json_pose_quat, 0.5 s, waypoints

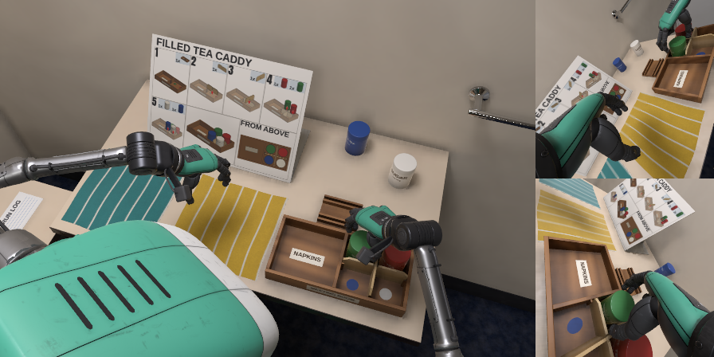R 519 -117 82, 0 0 -100, 53 85 0, 70, tips 15 4 124, 24 89 126, 7 89 125, -10 41 63, -22 40 55. L 410 220 183, 1 0 -100, -93 38 0, 70, tips 15 -4 125, 24 -89 125, 6 -89 126, -10 -41 66, -22 -39 60. Base. Camera -27 -194 1072, 49 29 -82, 51 -86 0
{"right": {"position": [0.519, -0.117, 0.082], "rotation": [0.001, -0.276, -0.961, -0.001], "gripper": 0.070, "thumb": [0.015, 0.004, 0.124], "index": [0.024, 0.089, 0.126], "middle": [0.007, 0.089, 0.125], "ring": [-0.010, 0.041, 0.063], "little": [-0.022, 0.040, 0.055]}, "left": {"position": [0.410, 0.220, 0.183], "rotation": [0.003, -0.558, 0.830, -0.001], "gripper": 0.070, "thumb": [0.015, -0.004, 0.125], "index": [0.024, -0.089, 0.125], "middle": [0.006, -0.089, 0.126], "ring": [-0.010, -0.041, 0.066], "little": [-0.022, -0.039, 0.060]}, "base": [0.000, 0.000, 0.000]}

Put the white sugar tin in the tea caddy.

{"right": {"position": [0.518, -0.118, 0.100], "middle": [0.006, 0.090, 0.125], "ring": [-0.010, 0.041, 0.065], "little": [-0.022, 0.040, 0.059]}, "left": {"position": [0.411, 0.219, 0.183], "thumb": [0.015, -0.003, 0.125], "index": [0.024, -0.088, 0.125], "ring": [-0.010, -0.041, 0.065], "little": [-0.021, -0.039, 0.060]}}
